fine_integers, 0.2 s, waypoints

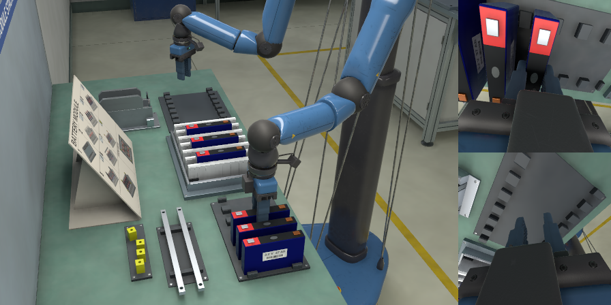R 333 -499 118, 0 0 -100, -92 -40 0, 28. L 571 273 78, 0 0 -100, -35 -94 0, 26. Base. Camera 1218 1067 895, -48 -70 -53, -82 57 0
33325,-49866,11797,26255,-17230,-20,2782,57099,27310,7834,30905,-5634,57,2628,0,0,0

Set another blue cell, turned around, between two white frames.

33333,-49856,11799,26254,-17230,-20,2782,57120,27308,8501,30895,-5647,57,1527,0,-2,1
